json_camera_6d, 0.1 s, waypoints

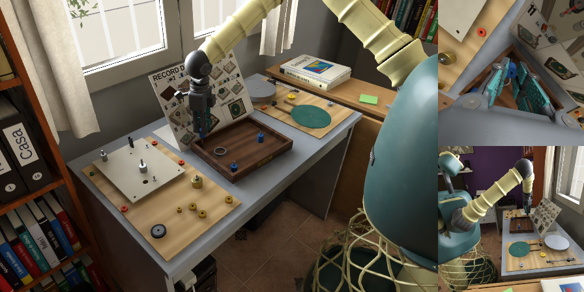R -61 -68 1103, 1 79 61, 32 -58 75, 19. Base. Camera 734, -1 -79 -61
{"arm": {"position": [-0.061, -0.068, 1.103], "rotation": [-0.949, -0.186, 0.255, 0.316, -0.581, 0.750], "gripper": 0.019}, "base": [0.000, 0.000, 0.000]}

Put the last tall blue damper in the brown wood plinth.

{"arm": {"position": [-0.062, -0.065, 1.106], "rotation": [-0.949, -0.187, 0.255, 0.316, -0.581, 0.750], "gripper": 0.000}, "base": [0.001, 0.000, 0.000]}
